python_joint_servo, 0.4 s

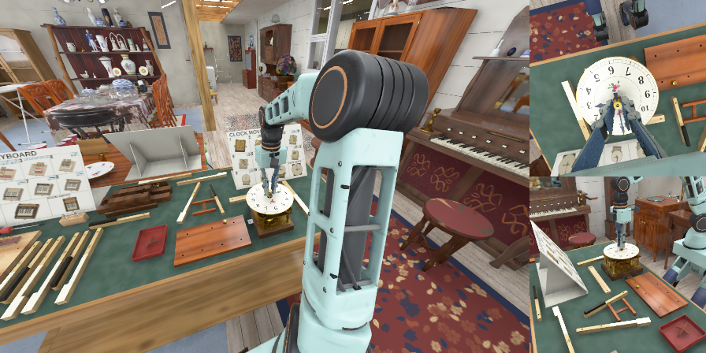R joints 37 20 29 97 -10 66 -5, 491 -113 162, 0 0 -100, 1 100 0, 17. Torso joints 230. Base. Camera 2 103 603, 76 -30 -58, -37 -93 0
arm.servo_j([0.645, 0.345, 0.503, 1.691, -0.177, 1.152, -0.086])
arm.gripper.move(0.017)
torso.move(0.230)
base.move(0.000, 0.000, 0.000)

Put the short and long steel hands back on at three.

arm.servo_j([0.642, 0.348, 0.502, 1.695, -0.179, 1.145, -0.083])
arm.gripper.move(0.008)
